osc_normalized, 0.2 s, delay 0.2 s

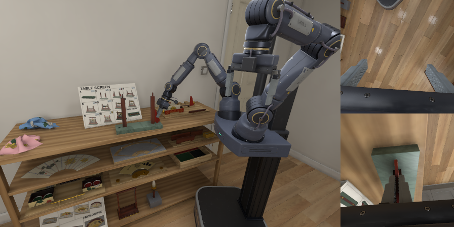R 564 -189 84, 40 14 -91, -34 94 0, 5. L 259 459 415, 0 0 -100, -71 71 0, 110. Base. Camera 502 954 544, -2 -93 -36, -100 1 3

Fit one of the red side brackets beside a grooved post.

[-0.002, 0.005, -0.021, 0.000, -0.005, 0.000, 0.65, 0.000, 0.000, 0.000, 0.000, 0.000, 0.000, -1.00, 0.000, 0.000, 0.000]
